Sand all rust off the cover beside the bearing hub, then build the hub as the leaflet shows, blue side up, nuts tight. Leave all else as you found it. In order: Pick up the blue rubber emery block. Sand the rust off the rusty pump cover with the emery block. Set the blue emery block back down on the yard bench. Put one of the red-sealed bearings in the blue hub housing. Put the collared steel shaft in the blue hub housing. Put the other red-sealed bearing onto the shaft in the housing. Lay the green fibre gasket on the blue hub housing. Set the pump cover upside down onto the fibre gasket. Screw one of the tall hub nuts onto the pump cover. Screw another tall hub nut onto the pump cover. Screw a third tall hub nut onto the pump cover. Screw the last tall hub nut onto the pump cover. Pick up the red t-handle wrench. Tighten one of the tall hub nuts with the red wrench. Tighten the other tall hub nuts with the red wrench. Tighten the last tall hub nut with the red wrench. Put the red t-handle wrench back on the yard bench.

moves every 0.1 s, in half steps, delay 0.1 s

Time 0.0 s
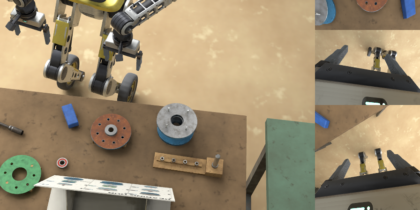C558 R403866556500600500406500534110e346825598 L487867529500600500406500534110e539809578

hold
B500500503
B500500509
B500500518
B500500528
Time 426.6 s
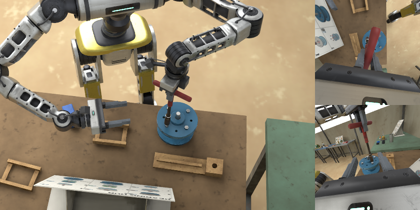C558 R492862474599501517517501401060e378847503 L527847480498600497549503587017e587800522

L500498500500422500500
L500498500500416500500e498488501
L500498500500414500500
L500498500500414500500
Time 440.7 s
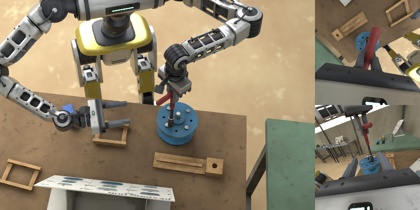C558 R492862474599501517517501401060e378847503 L529850480503600496439505579017e587800522

L498502501501510502500
L499502498503506503500
L498502500503506503500
L498502501501506502500
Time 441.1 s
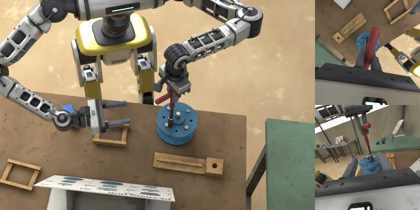C558 R492862474599501517517501401060e378847503 L529850480503600496445505583017e587800522

L498502501501506502500
L498502501501506502500
L498502501501506502500
L498502501501506502500
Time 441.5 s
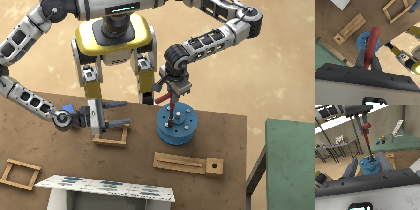C558 R492862474599501517517501401060e378847503 L529850480503600496449505586017e587800522

L502502499503504505500
L502502499503504505500
L498502501501506502500
L496502501502508500500
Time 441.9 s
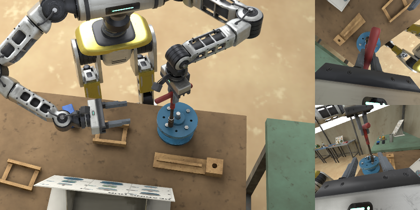C558 R492862474599501517517501401060e378847503 L530850480502600497452504588017e588801523

L498502501501512502500
L498502501501516502500
L498502501501516502500
L498502501501514502500
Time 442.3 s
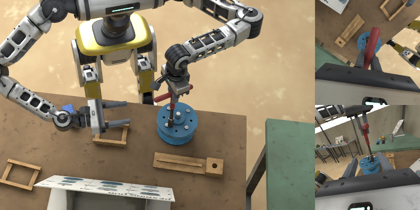C558 R492862474599501517517501401060e378847503 L529850480502600496461505592017e587801522

L499502498503510503500
L498502500503508503500
L498502501501506502500
L501502502501506504500
